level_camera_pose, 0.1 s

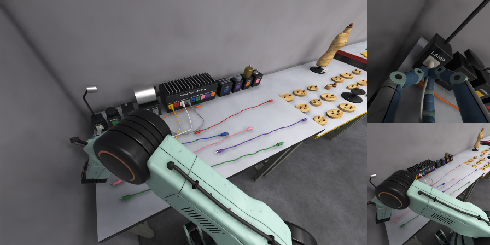R -404 545 421, -40 26 88, 89 -14 44, 2, tips 0 -9 147, 5 3 145, -10 6 147. Base. Camera 593, 0 74 67, 100 0 0
R399636355460526588589486544002t500500500i500500500m500500500 B500500500

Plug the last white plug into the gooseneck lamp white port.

R398636357460526588589486544000t500507496i501505504m511494495
